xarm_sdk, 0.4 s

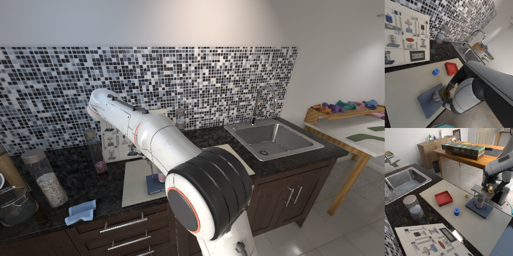R 630 190 198, -2 -1 -100, 58 -82 -1, 10, tips 21 44 176, 22 89 178, 9 62 96, -14 57 85, -30 57 77. Camera 30 136 618, 86 -20 -46, -23 -97 0
arm.set_servo_cartesian([629.5, 189.7, 198.1, -179.7, 1.1, 35.2])
arm.set_gripper_position(65)
arm.move_thumb(20.5, 43.9, 176.3)
arm.move_index(21.8, 88.9, 178.1)
arm.move_middle(9.0, 62.3, 96.2)
arm.move_ring(-13.6, 57.2, 85.4)
arm.move_little(-29.5, 57.2, 77.3)

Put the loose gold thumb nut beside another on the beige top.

arm.set_servo_cartesian([630.4, 189.5, 200.3, -179.8, 0.3, 68.1])
arm.set_gripper_position(0)
arm.move_thumb(23.5, 60.9, 171.3)
arm.move_index(24.7, 72.1, 172.9)
arm.move_middle(9.0, 62.3, 90.9)
arm.move_ring(-14.1, 58.6, 80.2)
arm.move_little(-30.1, 58.7, 73.3)
